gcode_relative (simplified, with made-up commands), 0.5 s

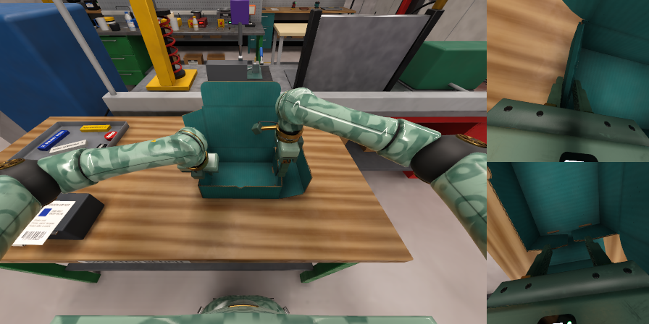R 502 -120 88, 1 0 -100, 100 1 1, 64. L 505 130 45, 39 0 -92, 0 -100 0, 20. Base. Head 0 48. Camera 149 -1 496, 67 0 -75, 0 -100 0

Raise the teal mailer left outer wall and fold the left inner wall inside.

T1 G91 G1 X0.0 Y0.0 Z0.0 A0.0 B0.0 C0.0 S64.1
T2 G91 G1 X0.8 Y1.3 Z-10.3 A0.8 B-5.8 C-0.1 S14.2
